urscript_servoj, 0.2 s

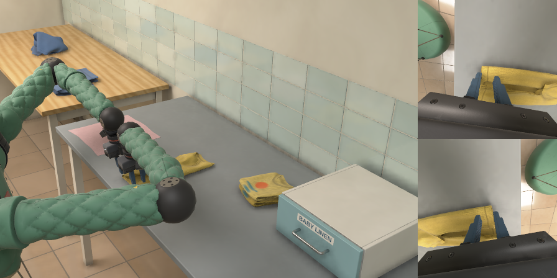R joints 100 19 -95 118 89 -77 -8, 582 144 44, 11 14 -98, -95 -29 -15, 27. L joints 112 65 -108 139 89 -78 0, 550 245 44, 16 -6 -98, 95 29 14, 27. Torso joints 462. Base. Camera 364 -1455 1020, 26 85 -45, 96 -29 1
servoj([1.7400, 0.3370, -1.6508, 2.0658, 1.5610, -1.3463, -0.1360]) # right
rq_move(193) # right
servoj([1.9461, 1.1298, -1.8807, 2.4184, 1.5497, -1.3656, 0.0005]) # left
rq_move(193) # left
set_torso([0.462])
set_base([0.000, 0.000, 0.0000])

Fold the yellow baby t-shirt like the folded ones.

servoj([1.7398, 0.3356, -1.6499, 2.0628, 1.5663, -1.3489, -0.1369]) # right
set_base([0.000, 0.000, -0.0005])
